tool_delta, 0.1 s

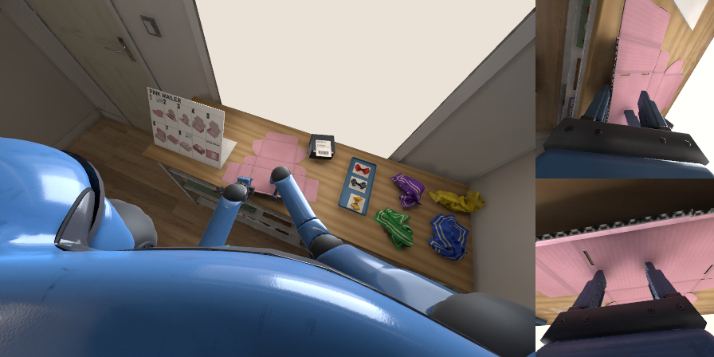R 67 864 438, 7 93 35, -98 0 20, 70. L -90 816 397, 13 82 56, 19 -58 79, 50. Camera 883, 0 88 47, 100 0 0

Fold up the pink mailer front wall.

R507498507500502500501 L500497500500500500500
